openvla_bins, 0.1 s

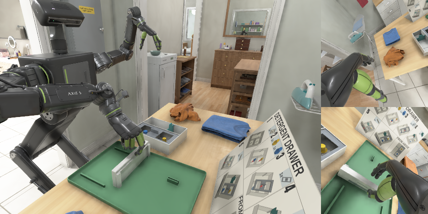R -104 151 650, -2 92 39, 88 20 -43, 38, tips 15 20 124, 24 73 125, 7 73 126, -10 40 66, -21 39 60. L -68 -368 1116, -2 92 39, -95 -14 28, 96, tips 15 12 123, 21 -106 124, 4 -106 125, -13 -107 122, -28 -104 102. Base. Camera 487, 2 -92 -39

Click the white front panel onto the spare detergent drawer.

128 133 130 128 128 128 100 128 128 128 128 128 128 128 128 128 128 128 128 128 128 128 128 128 128 128 128 128 255 128 128 128 128 128 128 128 128 128 128 128 128 128 128 128 128 128 128
